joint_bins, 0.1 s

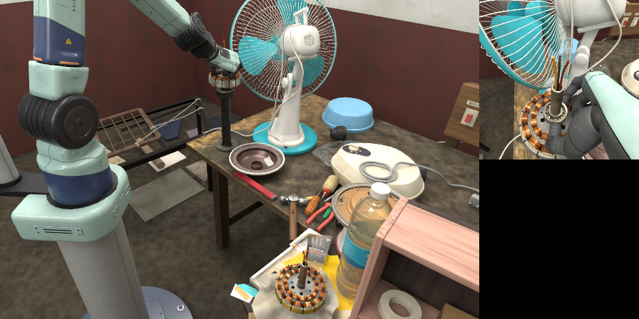R joints -67 20 -15 115 -40 -1 92, 329 472 288, -14 51 -85, 97 26 0, 15, tips 18 26 108, 18 66 109, 6 45 62, -10 43 56, -22 42 51. Camera 455 -632 703, -6 82 -57, 100 7 -1

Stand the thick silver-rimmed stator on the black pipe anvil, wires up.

125 129 125 129 129 126 128 0 128 128 128 128 128 128 128 128 128 128 128 128 128 128 128
